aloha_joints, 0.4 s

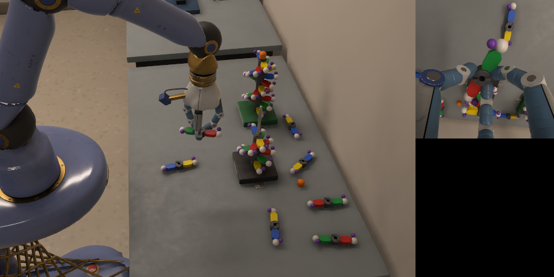R joints 12 22 23 108 -11 55 -54, 476 51 972, -4 -1 -100, 33 94 -2, 18, tips 0 -20 147, 12 9 144, -12 10 144. Torso joints 534. Base. Camera 380 -711 1675, 11 72 -69, 99 -15 0
[0.207, 0.391, 0.403, 1.876, -0.185, 0.956, -0.951, 0.13, 0.000, -0.020, 0.147, 0.012, 0.009, 0.144, -0.012, 0.010, 0.144, 0.534, 0.000, 0.000, 0.000]

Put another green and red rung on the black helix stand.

[0.116, 0.491, 0.338, 1.544, -0.170, 1.206, -0.684, 0.02, 0.000, -0.008, 0.141, 0.009, -0.002, 0.140, -0.011, 0.003, 0.143, 0.534, 0.000, 0.000, 0.000]
